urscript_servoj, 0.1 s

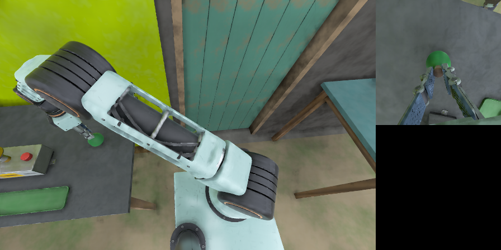R joints -63 57 -4 67 4 56 117, 334 554 905, 0 0 -100, -85 -53 0, 20. Torso joints 411. Base. Head -5 60. Camera -14 130 1530, 49 -4 -87, -8 -100 0
servoj([-1.1039, 0.9990, -0.0665, 1.1650, 0.0696, 0.9756, 2.0375])
rq_move(219)
set_torso([0.411])
set_base([0.000, 0.000, 0.0000])
set_head([-0.0790, 1.0519])

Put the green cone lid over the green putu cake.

servoj([-1.0990, 0.9245, -0.0716, 1.1688, 0.0678, 1.0497, 2.0307])
rq_move(229)
set_head([-0.0801, 1.0518])
